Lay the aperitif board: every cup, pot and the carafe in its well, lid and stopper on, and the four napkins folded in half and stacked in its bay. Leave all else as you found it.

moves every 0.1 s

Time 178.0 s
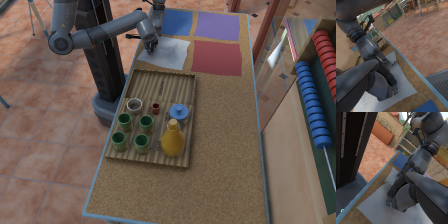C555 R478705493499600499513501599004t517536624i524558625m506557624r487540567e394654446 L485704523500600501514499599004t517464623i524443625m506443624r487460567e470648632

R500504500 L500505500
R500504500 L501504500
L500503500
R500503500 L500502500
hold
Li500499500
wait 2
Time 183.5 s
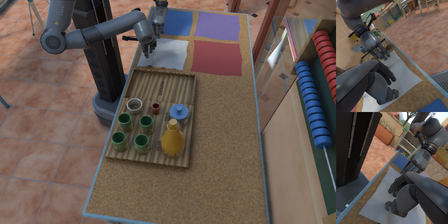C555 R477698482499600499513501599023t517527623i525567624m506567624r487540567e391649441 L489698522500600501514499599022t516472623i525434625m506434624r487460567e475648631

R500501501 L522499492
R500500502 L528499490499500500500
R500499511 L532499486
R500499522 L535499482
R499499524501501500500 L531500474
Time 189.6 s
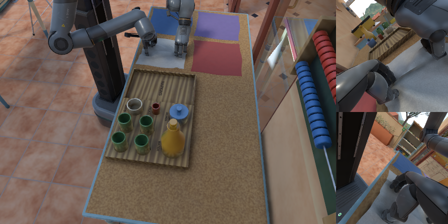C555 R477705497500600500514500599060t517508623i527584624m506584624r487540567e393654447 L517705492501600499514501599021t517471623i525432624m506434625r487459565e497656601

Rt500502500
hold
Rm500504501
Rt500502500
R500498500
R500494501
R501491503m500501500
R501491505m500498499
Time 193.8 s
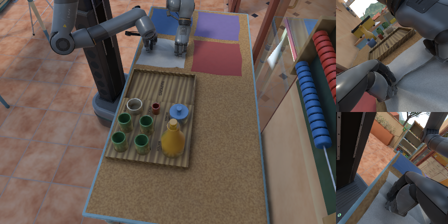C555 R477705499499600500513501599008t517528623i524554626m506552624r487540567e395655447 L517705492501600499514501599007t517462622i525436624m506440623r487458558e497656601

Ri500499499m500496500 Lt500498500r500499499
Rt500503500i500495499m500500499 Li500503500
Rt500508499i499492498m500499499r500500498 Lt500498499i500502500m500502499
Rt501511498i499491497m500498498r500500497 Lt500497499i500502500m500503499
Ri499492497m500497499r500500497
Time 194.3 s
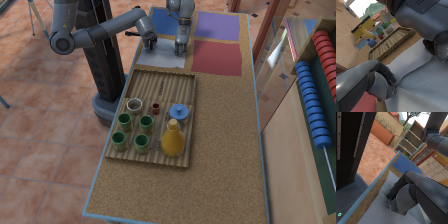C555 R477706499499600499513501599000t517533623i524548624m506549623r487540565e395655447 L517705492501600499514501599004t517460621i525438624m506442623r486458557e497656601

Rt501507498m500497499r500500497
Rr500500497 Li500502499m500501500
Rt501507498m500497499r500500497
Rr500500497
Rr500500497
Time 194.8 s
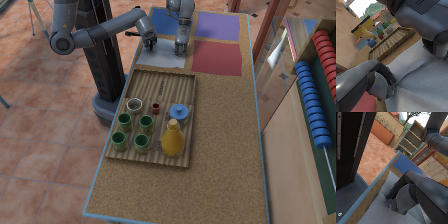C555 R477706499499600499513501599000t517534623i524548624m506547623r487540560e395655447 L517705492501600499514501599002t518459621i525440623m506442623r486458557e497656601

hold
Rr500501498
hold
Rr500501499
Rr500501499
Rr500501499
Rr500501499
hold
R500499500t500503499i500501500m500503500r500500501 L500500500
R500496500t500493500i501515502m500517502r500499505 L500499500
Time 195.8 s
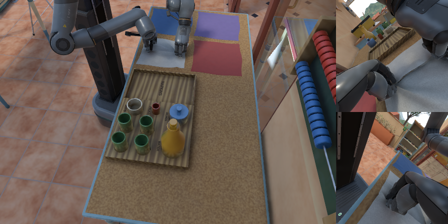C555 R477705499499600499513501599000t517534623i524548624m506548623r486543556e395655447 L517705492501600499514500599001t518459621i525440623m506442623r486458557e497656601

R500494500t500484501i502523502m500527501r500498509 L500498500
R500493500t500483501i502523501m500521500r500498508e499501502 L500496500
R500494500i502517499m500514499r500499505 L500495500
Rm500507500 L500495500
R500498500r500500501 L501494500
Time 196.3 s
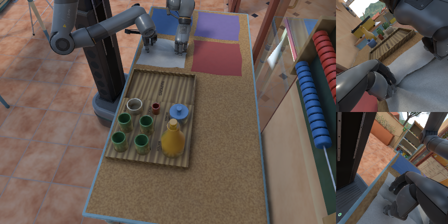C555 R477703499499600499513501599043t517517624i526576625m506576624r487540566e394655447 L517703492501600499514500599000t517459621i525440623m506443623r486458557e498655602

L501493500
L500493500t499504503i500499502m500500502r500502510
L500492500t499503503i500500502m500501502
L500492500t500501502i500502501m500503501e499501498
L500492500t500496500i500505500m500505500
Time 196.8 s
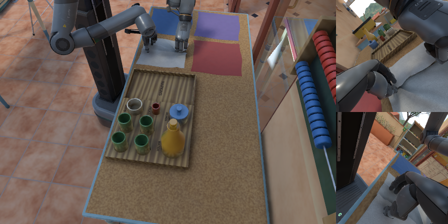C555 R477702499499600499513501599045t517516624i526578625m506578624r487540567e394655447 L518699492501600499514500599004t517462624i525440625m506443625r487460565e498655602

L499493500i499506500m500505500
L500494500i499506500
L500496500i500501500m500501500
Lt501494498i500503498m500503498r500500499
L500500500t501490497i500505498m500505498r500500497
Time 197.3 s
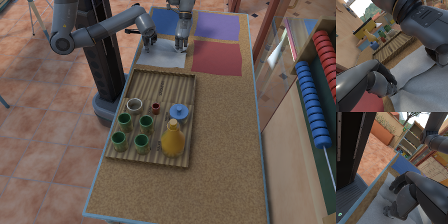C555 R477702499499600499513501599045t517516624i526578625m506578624r487540567e394655447 L517696492501600499514501599000t517459624i524446625m506448625r487460566e499655602

Lt501490497m500505498
Rt500499500i500501500m500501500 Lm500504498r500500497
Rt500493500i501507500m500507500 Lt501498499i500499500m500498500r500500499
Rt500490500i501510500m500510500 Lt500514501i501487501m500485501r500500502
R500500500501500499500 Lt500523501i502477501m500474502r500500504
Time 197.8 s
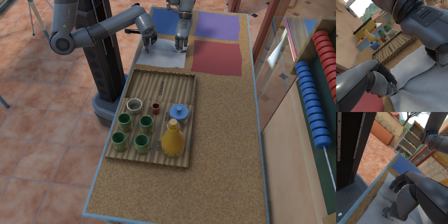C555 R477702499499600499513501599057t517511624i527584625m506584624r487540567e394655447 L518696492501600499514500599000t517459623i524443625m506445625r487460564e499655602

R500501500 Lt500528501i502483500m500480500
R500503500500500500500i500501500m500501500 Li501486499m500485499
R500505500 Lt500509499
R500505500
R500504500
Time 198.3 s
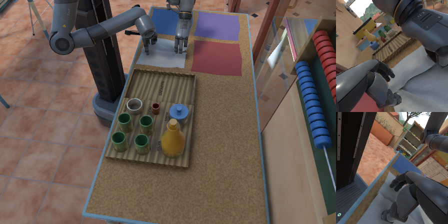C555 R477704499500600499513501599065t517506623i527588625m506588624r487540567e394655447 L518696492501600499514500599049t517486624i527420625m506420625r487459567e499655602

R500504500
R500504500
R500503500
R500502500
R500502500
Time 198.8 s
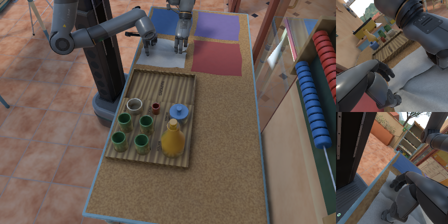C555 R477706499500600500513500599065t517506623i527588625m506587624r487540567e394655448 L517696492501600499514500599049t517486624i527420625m506420625r487459567e499655602

R500502500
hold
hold
R500503500m500501501
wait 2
Rt500504500i500497500m500498501
Rt500506500i500495500m500495500
Ri500495500
Rt500506500i500495500m500495500
Ri500495500
Rt500506500i500495500m500495500
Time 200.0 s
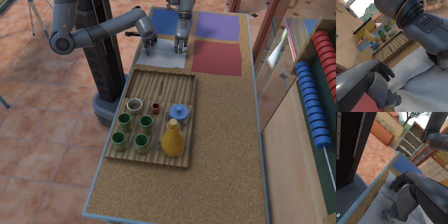C555 R477705500500600500513500599056t516509623i527581625m506584624r487540567e394655448 L517696492501600499514500599049t517486624i527420625m506420625r487459567e499655602

Ri500495500
Rt500505500m500495500
Rt501505500i500495500m500495500
Rt501505500m500495500
Ri500495500m500495500
Rt500505500m500495500
Rt500505500i500499500m500495500
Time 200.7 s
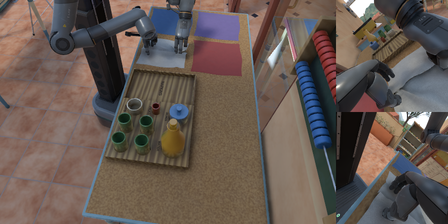C555 R477705500500600500513500599050t516512623i527580625m506577624r487540567e394655448 L517696492501600499514500599049t517486624i527420625m506420625r487459567e499655602

Rt500505500m500495500
Rm500495500
R500504499500500500500t500505500i500499500m500495500
Rt500505500m500495500
Rt500501500m500495500
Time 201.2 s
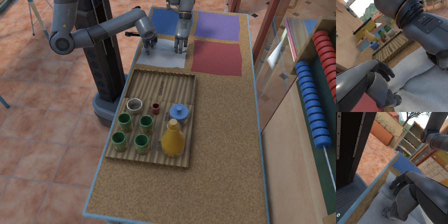C555 R477705499500600500513500599047t516512624i527581625m506571625r487540567e394655448 L517696492501600499514500599049t517486624i527420625m506420625r487459567e499655602

Rm500495500
Rt500504500m500498500
R499504498t501515498i500494499m500494498r500500498
Rt502525496i499489498m500490496r500500497
Rt502530494i499487498m500488496r500500497
Rt502525494i499487498m500490497r500500497
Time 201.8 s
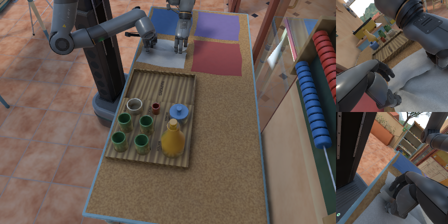C555 R477706499500600500513500599018t518532621i526573624m506560621r487540564e394655448 L517696492501600499514500599049t517486624i527420625m506420625r487459567e499655602

Rt501514496i499487498m500492498r500500497
Rt501507498i499488498m500493499r500500497
Rt501505499i499490498m500494499r500500497
Rt501506499i499492499m500493499r500500497
Rt500507498i499493499m500493498r500501497
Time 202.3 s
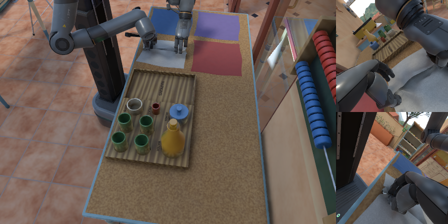C555 R477706499500600500513500599000t519544618i525561622m506553621r487540560e394655448 L517696492501600499514500599049t517486624i527420625m506420625r487459567e499655602

Rt500508497i499493499m500492498
Rt500510496i499492498m500491497r500501499
Rt500511496m500491497r500501499
Rt500512496i499491498m500490496r500501499
Rr500501499
Rt500513495i499490497m500490495
Rt501514494i499490496m500489494
Ri499489496
hold
R500501499m500489495
R500500499
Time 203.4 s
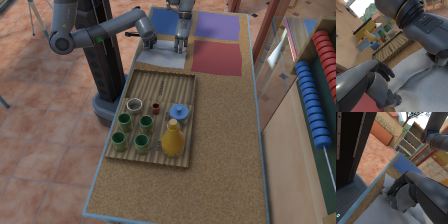C555 R477706499500600500513500599000t519544620i525559624m506550623r486543556e394655448 L517696492501600499514500599049t517486624i527420625m506420625r487459567e499655602

R500499499
R500497499t501515494m500489494
R500496499
R500495500i499489496
R500495500t501516493m500489494
